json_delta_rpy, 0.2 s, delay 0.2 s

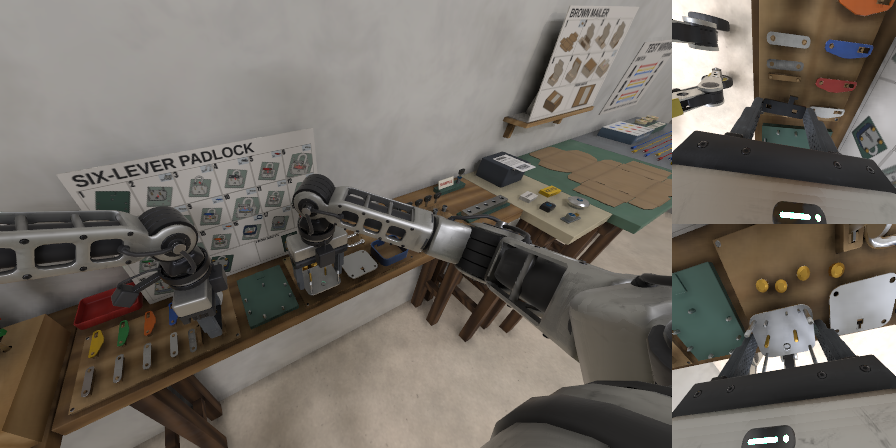R 458 -155 41, 0 0 -100, 4 -100 0, 80. L 449 65 47, 0 0 -100, 100 -6 0, 57. Base. Camera 117 -36 488, 70 -32 -64, -42 -91 0

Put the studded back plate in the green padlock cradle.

{"right": {"position": {"x": 2.7, "y": 38.9, "z": -0.7}, "rotation": {"roll": 0.0, "pitch": 0.0, "yaw": 0.3}, "grip": 0.67}, "left": {"position": {"x": 2.1, "y": 18.7, "z": 5.5}, "rotation": {"roll": 0.0, "pitch": -0.1, "yaw": -18.7}, "grip": 0.47}}
